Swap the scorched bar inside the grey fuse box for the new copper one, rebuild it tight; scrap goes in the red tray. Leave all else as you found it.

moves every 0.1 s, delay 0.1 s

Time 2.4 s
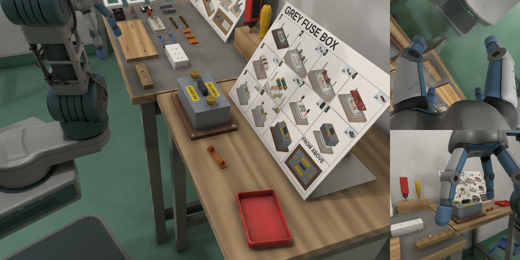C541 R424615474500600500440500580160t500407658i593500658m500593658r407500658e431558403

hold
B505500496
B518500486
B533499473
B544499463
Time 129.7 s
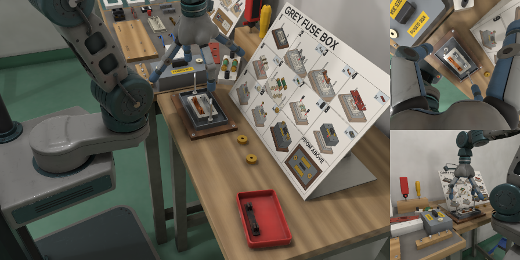C541 R501627460507600502544499410126t500429657i624500638m500574658r376500638e441559414

R507507545498481501500t500512500m500489500
R508508547499481501500t500512500m500489500
R508507547500481501500t500512500m500489500
R507507548500480501500t500512500m500489500
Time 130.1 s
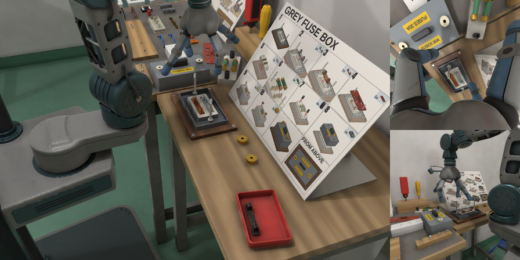C541 R504630479505600501566498425098t500444657i624500638m500561658r376500638e452556428

R507508548499480500500t500512500m500488500
R507508548499480500500t500512500m500488500
R507507549500480501500t500512500m500488500
R508507548500480501500t500512500m500487500
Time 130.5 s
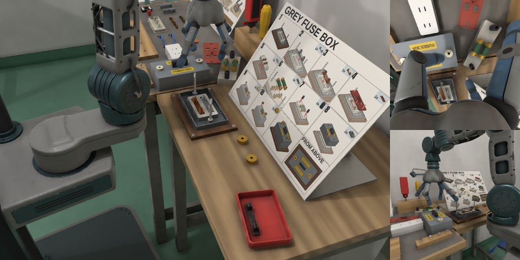C541 R506633499503600500585498448070t500459657i624500638m500548658r376500638e461558445

R508507548500481500500t500512500m500487500
R506506547500481500500t500512500m500487500
R506507544500482501500t500512500m500487500
R506507539500484501500t500505500m500487500
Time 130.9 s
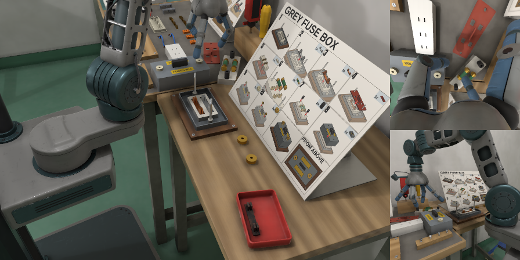C541 R509636517502600500596498471045t500472658i624500638m500535658r376500638e466562458

R505509535501485500500t500505500m500487500
R504511530501488500500t500505498i499500501m500493497r501500500
R504514523501491500500t500518492i495500504m500478488r503500503
R503516515500494500500t500506497i499500501m500490495r501500501
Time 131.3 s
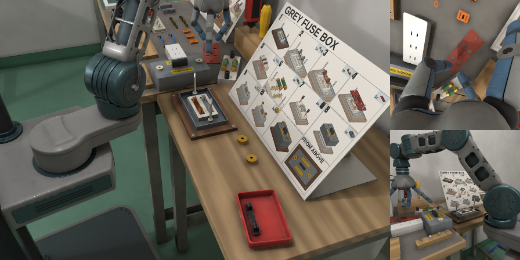C541 R511640532500600499600500492023t500480657i624500638m500521658r376500638e471570472

R502516508500496500500t500512493i495500504m500477488r505500504
R501513504t500491505i503500498m500508506r498500498
R500510501t500501501i500500501m500500501r501500500
R500505500t500492504i503500497m500511506r496500497
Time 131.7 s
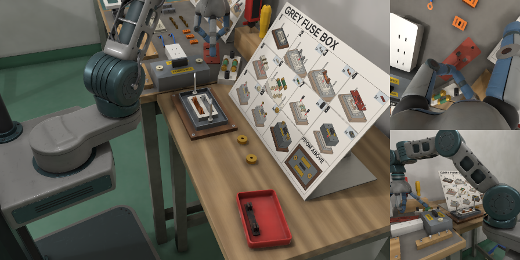C541 R512647537500600499600500499002t500488654i622500640m500508652r379500640e473574477

Rt500495502m500508504
hold
hold
R500506499t500499501
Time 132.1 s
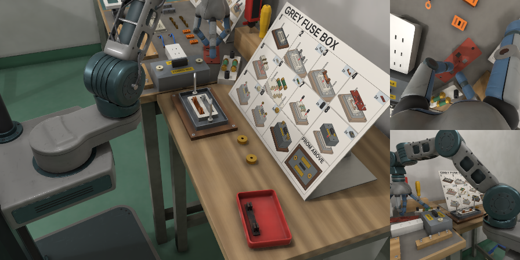C541 R512647537500600499600500499016t500482657i623500639m500517656r376500638e473574477

R500513499
R500514500
R500511500
hold
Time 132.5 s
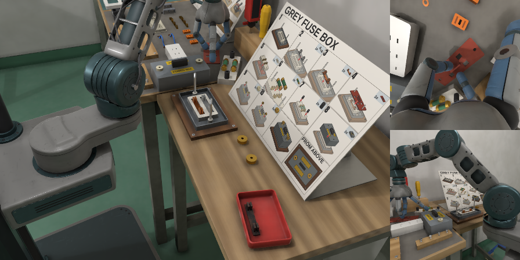C541 R512651537500600499600500499018t500481658i624500639m500518657r376500638e473574477

hold
R501500500
hold
hold
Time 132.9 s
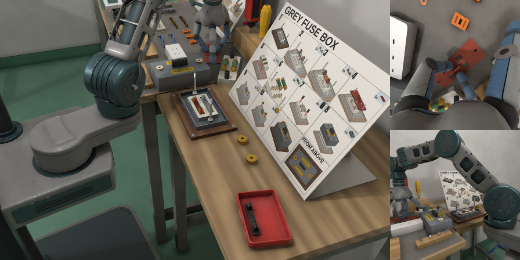C541 R512653537500600499600500499018t500481658i624500639m500518657r376500638e473575477

R500500500t500505500m500496501
R500501500
Rt500506500m500495500
Rt500506500m500494500
Rt500506500m500494500
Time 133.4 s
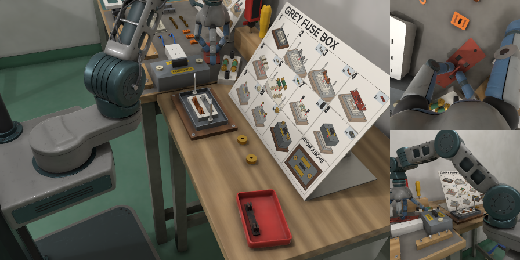C541 R512653537500600499600500499009t500487658i624500639m500514658r376500638e474575477

Rt500506500m500495500
Rt500505500m500494500
Rt500503498m500495497
R500501500t500506496i498500502m500490494r503500503
